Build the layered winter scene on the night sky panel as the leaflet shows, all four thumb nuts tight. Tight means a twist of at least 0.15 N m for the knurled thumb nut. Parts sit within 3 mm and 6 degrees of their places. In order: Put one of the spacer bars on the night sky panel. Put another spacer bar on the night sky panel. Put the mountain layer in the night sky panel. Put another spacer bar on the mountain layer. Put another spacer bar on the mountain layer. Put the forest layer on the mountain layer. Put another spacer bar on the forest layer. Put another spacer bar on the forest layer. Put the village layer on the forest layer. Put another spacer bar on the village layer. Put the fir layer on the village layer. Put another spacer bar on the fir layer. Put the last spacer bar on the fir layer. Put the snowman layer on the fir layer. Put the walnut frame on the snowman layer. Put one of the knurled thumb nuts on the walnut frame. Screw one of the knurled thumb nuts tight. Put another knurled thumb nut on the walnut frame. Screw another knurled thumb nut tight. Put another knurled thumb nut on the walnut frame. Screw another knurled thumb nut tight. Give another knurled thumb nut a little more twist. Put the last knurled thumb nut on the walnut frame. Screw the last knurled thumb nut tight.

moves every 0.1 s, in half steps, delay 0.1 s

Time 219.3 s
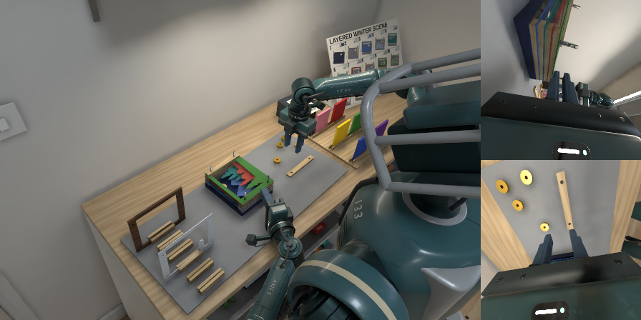C543 R550697474498600500571501430034e625630472 L523701431473503596497400503008e506706310

R533564506e518516498
R515574502 Le493498504
R504570501
R502554500
R500534500
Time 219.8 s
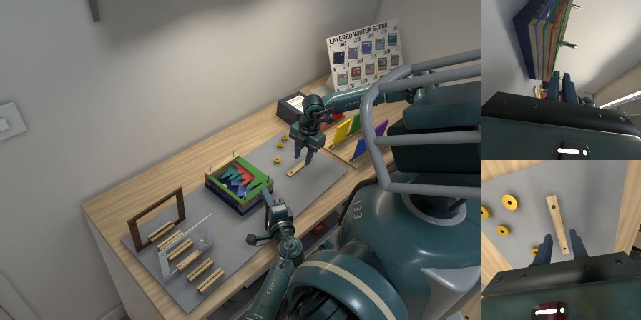C543 R559714476499600500571500430034e630635472 L523701431472503596497400503008e505706311

R499518502
R500512500
R500506500
R500502500
hold
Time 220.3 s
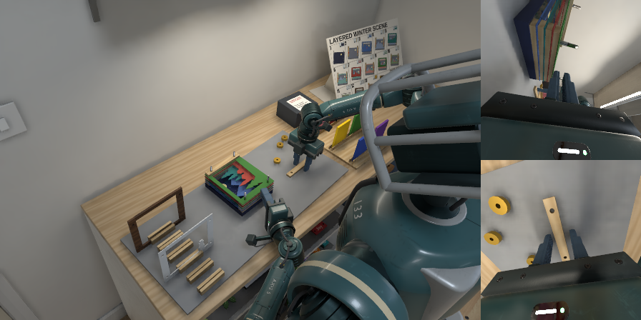C543 R559719476499600500571500430034e629637472 L523701431472503596497400503008e505706311

R500500500500500500466
hold
hold
hold
hold
hold
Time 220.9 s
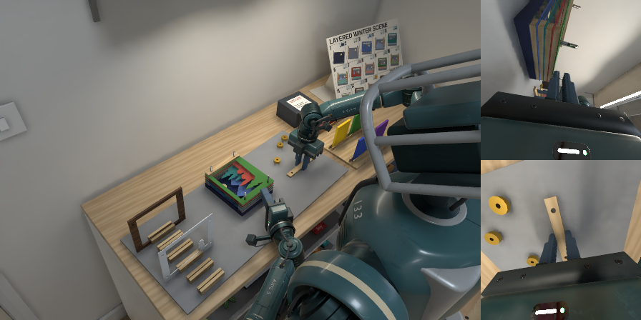C543 R559720476499600500571501430017e629637472 L523701431472503596497400503008e505706311

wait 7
L498482500
L495462503500500500516
L493444506
L491430506
L484422500499506502500
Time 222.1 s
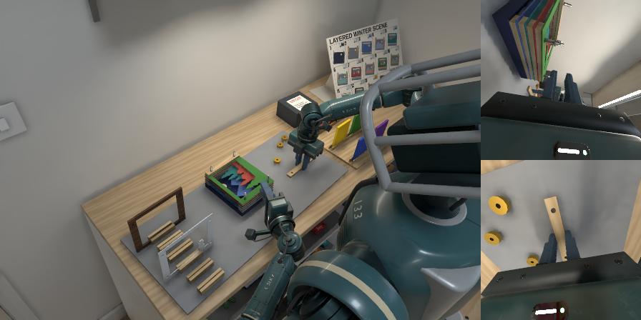C543 R559720476499600500571501430017e629637472 L522694431473503596497400503021e503705313

L475420492500512506500
L464426480501518512500
L455434470501522514500
L452440465502524516500
L454444464502526516500
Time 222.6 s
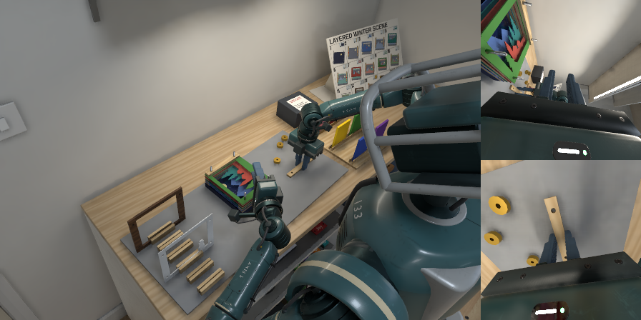C543 R559720476499600500571501430017e629637472 L514673428485502599505400503024e486691311

L456450464500526518500
L455456462501524520500
L455464462501522522500
L457472459502522524500
L461482458500520525500
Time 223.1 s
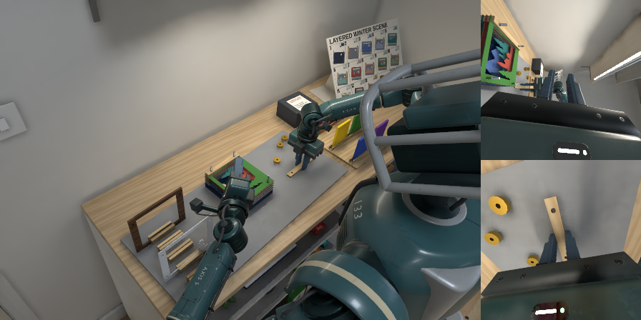C543 R559720476499600500571501430017e629637472 L502660417508500600524403499024e472666292

L461486460500516525500
L461490460502516526500
L464498462502516526500
L466502461501514529500
L466506461501512529500
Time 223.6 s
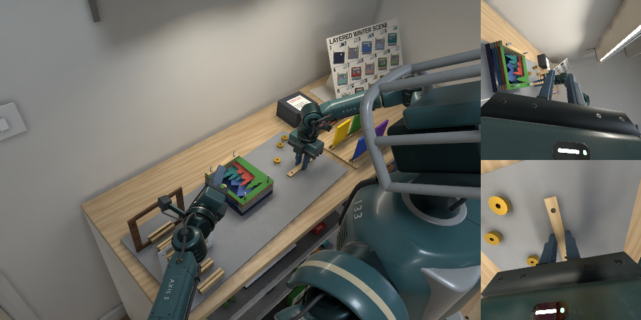C543 R559720476499600500571501430017e629637472 L491657405524503597546412492024e472650277

L466508461503512530500
L466510461503512530500
L467510461501510529500
L467508461501510529500
L466508461503512528500
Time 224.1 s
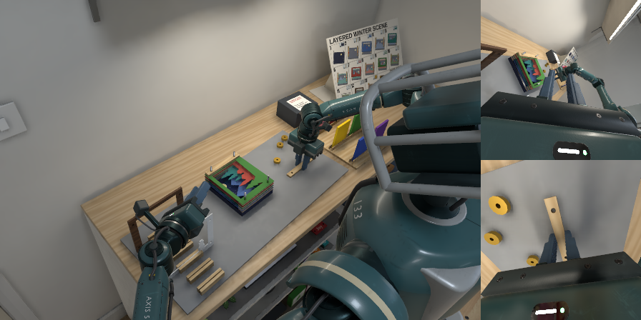C543 R559720476499600500571501430017e629637472 L482659394533510594568428484024e476645269

L466510461503512528500
L466510461503512530500
L466508461503512530500
L468510463501510529500
L466510461501510529500
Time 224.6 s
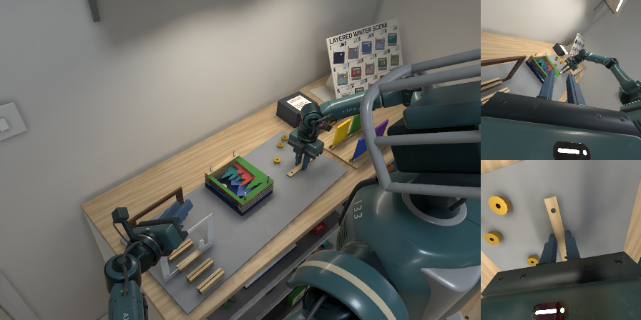C543 R559720476499600500571501430017e629637472 L472661383539518590583451474024e479643265

L466510461503512528500
L466512461503514528500
L466514463501514527500
L468516465501514527500
L471518468501516527500
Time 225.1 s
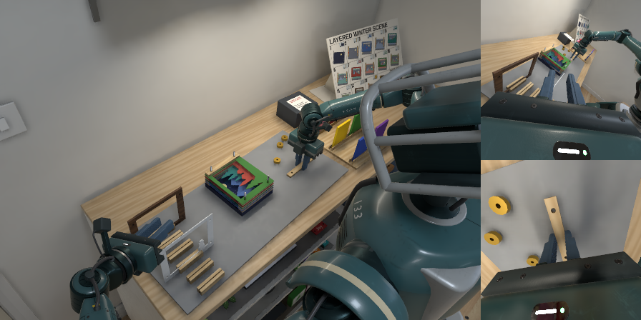C543 R559720476499600500571501430017e629637472 L462664372543528586589475463024e480642263

L474520469500518525500
L477524475500520523500
L483530480497524521500
L486536487494526518500
L492542492493526514500
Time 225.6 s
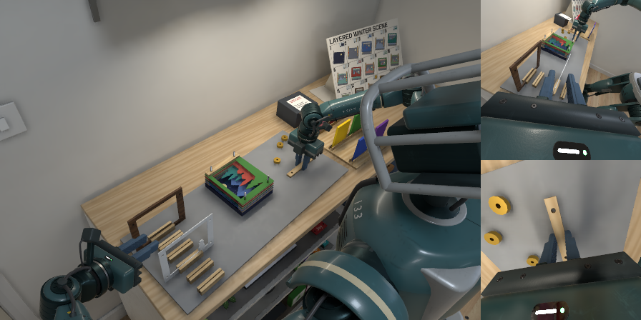C543 R559719476499600500571501430017e629637472 L456671364551539577584495447024e478643266

L494558493495524512500
L495572495494522510500
L497580497495514505500
L498576499
L500562498500500502500
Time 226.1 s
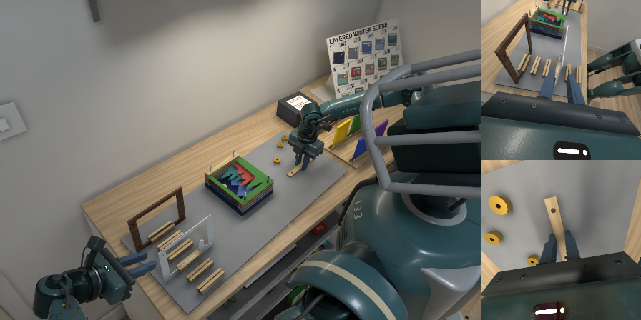C543 R559720476499600500571501430017e629637472 L454688363561548563572500430024e473650276

L500544500
L500522500
L500508500
hold
hold
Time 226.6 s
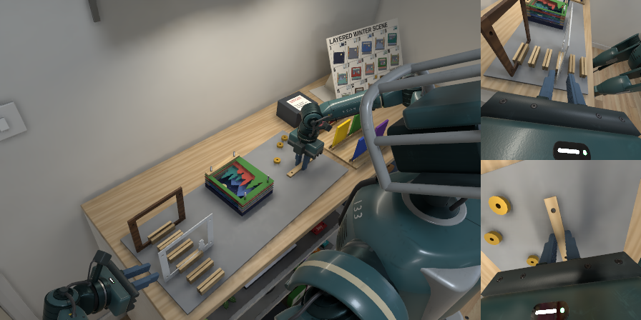C543 R559720476499600500571501430017e629637472 L454698362561548563572501430024e473653277

hold
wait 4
R500486500
R500470500
R497454497
R492444494
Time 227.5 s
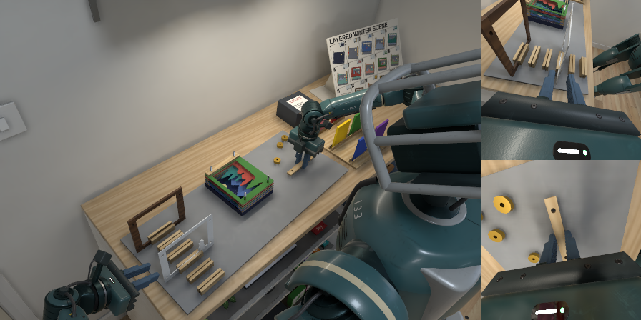C543 R559716476499600500571501430017e630636472 L454698363561548563572501430024e473653277

R482442484
R475444473
R469446468
R465450466
R462456462
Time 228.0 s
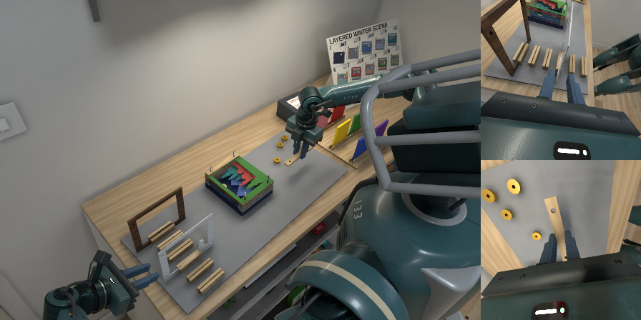C543 R554701470499600500571501430017e628631472 L454698362561548563572501430024e473653277

R459462459
R456474455e452480500
R453484452e446482497
R450494451 Le498494500
R450500451500502500500
